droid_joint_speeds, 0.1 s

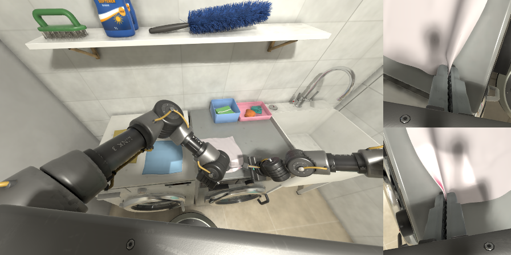R joints 73 52 -123 118 -19 -38 28, 437 -257 328, 39 26 -89, 88 17 44, 2. L joints 77 -18 -125 98 -71 -43 129, 399 -60 328, 46 -9 -89, -88 -17 -44, 2. Torso joints 865. Base. Head 5 50. Camera 127 7 1007, 64 6 -77, 9 -100 0

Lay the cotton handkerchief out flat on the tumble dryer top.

[-0.04, 0.00, -0.01, -0.04, 0.05, 0.04, -0.05, 0.84, -0.15, 0.07, 0.12, -0.06, -0.10, -0.10, -0.12, 0.84, -0.003, 0.000, 0.000, 0.00, 0.00, 0.00]
